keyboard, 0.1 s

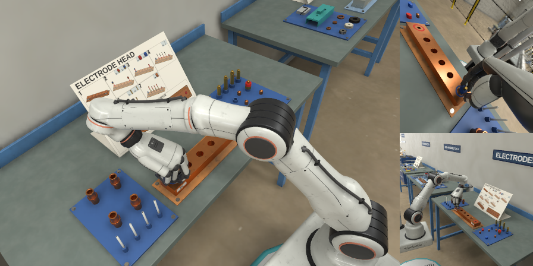R -145 766 532, -1 100 0, 97 1 -24, 10, tips 10 53 174, 34 88 178, 8 80 176, -14 61 79, -31 59 72. Base. Camera 826, -5 73 68, 100 7 0

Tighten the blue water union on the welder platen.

> a1 e1 z3 thumb 0 -1 0 index 0 2 0
